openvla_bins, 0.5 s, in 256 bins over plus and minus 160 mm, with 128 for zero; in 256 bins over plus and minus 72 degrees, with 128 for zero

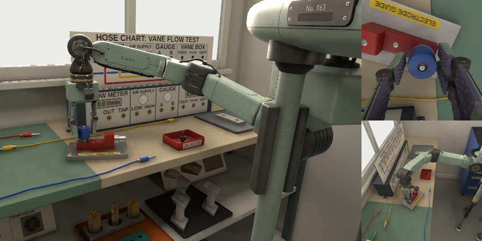R -294 28 905, -5 95 30, -85 11 -51, 43. Base. Camera 392, 5 -95 -30

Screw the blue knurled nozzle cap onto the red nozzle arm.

128 128 128 131 70 110 64 128 128 128
